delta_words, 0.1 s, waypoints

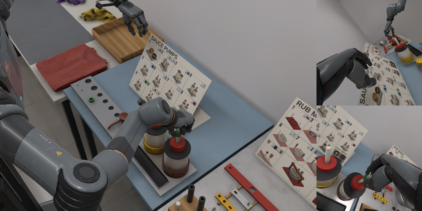R 69 859 662, 1 100 1, 82 -1 57, 17, tips 17 28 124, 25 63 125, 6 61 124, -14 43 56. L -92 766 1135, 28 93 -24, -71 37 60, 40, tips 16 -18 124, 26 -75 125, 6 -75 125, -13 -40 67. Base. Camera 1967, 0 74 68, 100 0 0

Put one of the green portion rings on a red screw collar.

R down 30 close 15t502511497i499493498m500496499r500500500 L down 1 tipaway 0 close 1t500500500i500500500m500500500r500500500 B500500500
